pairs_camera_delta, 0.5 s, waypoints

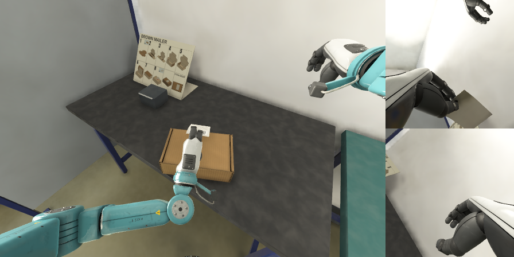R 304 -129 390, 16 19 97, 15 -98 16, 37, tips 15 22 124, 21 73 125, 4 74 125. L 16 18 511, 14 -51 85, -3 86 51, 0, tips 15 -41 124, 21 -51 125, 5 -53 125. Base. Head 4 46. Camera 1376, 0 -69 -72

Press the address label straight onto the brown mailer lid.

R: position x=-37 y=+26 z=+36 rotation rx=-11.5 ry=-8.8 rz=-16.0 grip=-1 thumb thumb_x=+0 thumb_y=-1 thumb_z=+0 index index_x=+0 index_y=-2 index_z=+0 middle middle_x=+0 middle_y=-1 middle_z=+0 | L: position x=-2 y=+48 z=+20 thumb thumb_x=+1 thumb_y=-9 thumb_z=-3 index index_x=-1 index_y=+8 index_z=-3 middle middle_x=+0 middle_y=+4 middle_z=-2 | base forward=+0 left=+0 turn_left=+0.0 | head pan=+0.0 tilt=-0.1
